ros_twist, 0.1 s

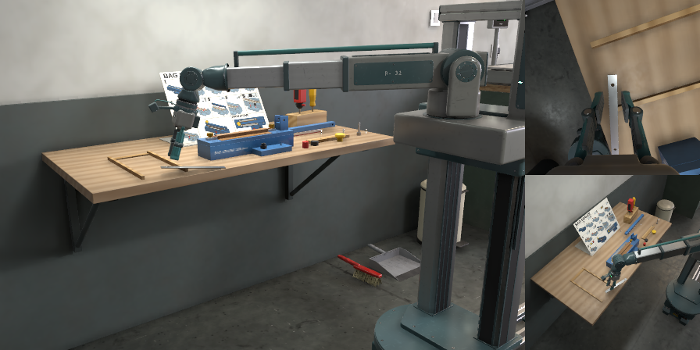R 700 -490 881, 30 -8 -95, -27 -96 0, 29. Base. Camera 1324 870 1227, -55 -79 -27, -82 57 -1

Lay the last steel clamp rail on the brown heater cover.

twist: {linear: {x: 0.002, y: -0.004, z: -0.055}, angular: {x: 0.00, y: 0.00, z: 0.00}}
gripper: {position: 0.029}
cmd_vel: {linear: {x: 0.000, y: 0.000}, angular: {z: 0.00}}
